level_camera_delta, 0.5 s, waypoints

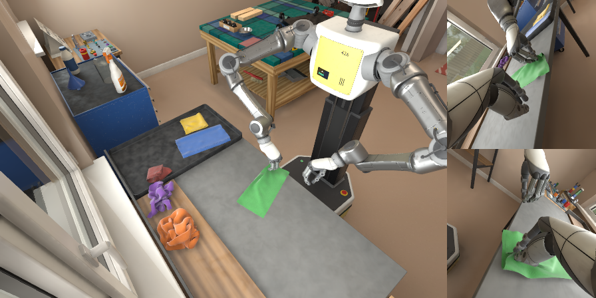R 183 1023 857, 0 100 0, 53 0 -85, 0, tips 17 41 135, 26 53 135, 7 53 136, -11 51 132. L 338 990 733, -22 95 -22, 96 17 -23, 6, tips 17 -39 134, 25 -61 136, 6 -62 135, -11 -62 131. Base. Camera 1061, -5 72 70, 100 7 0

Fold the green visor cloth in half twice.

R500506505500484500500t502518493i497491497m499494497r500501500 L500500500500500500501t500500500i500500500m500500500r500500500 B500500500
